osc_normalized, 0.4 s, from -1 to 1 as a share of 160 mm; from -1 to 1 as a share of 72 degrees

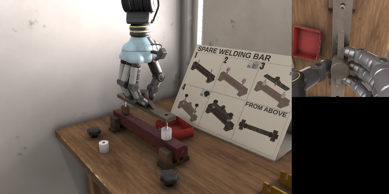R 693 -449 163, 0 0 -100, -51 86 1, 29, tips 0 -28 175, 30 13 178, 0 25 178, -30 13 178. Camera -69 -401 426, 94 -7 -33, -9 -100 -3

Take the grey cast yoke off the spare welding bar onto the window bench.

[-0.314, 0.080, 0.141, -0.002, -0.002, 0.000, 0.82, 0.000, 0.042, -0.024, 0.000, -0.018, -0.010, 0.000, -0.025, -0.012, 0.000, -0.018, -0.011]
